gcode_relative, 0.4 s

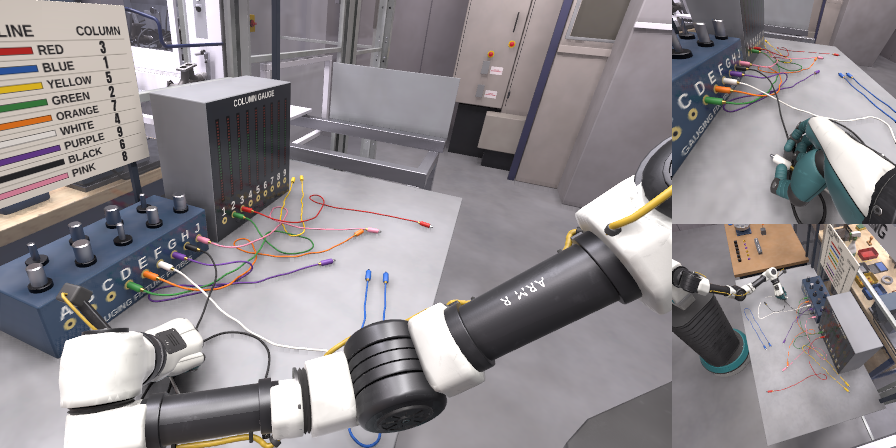R 483 -534 13, 25 -42 -87, -85 -52 1, 10, tips 18 29 106, 17 65 108, 7 43 74, -10 40 66, -21 39 60. Base. Camera 416 -50 515, -36 -80 -48, -93 37 8

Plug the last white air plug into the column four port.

G91 G1 X0.5 Y-0.6 Z-14.2 A0.0 B0.0 C0.0 S10.1
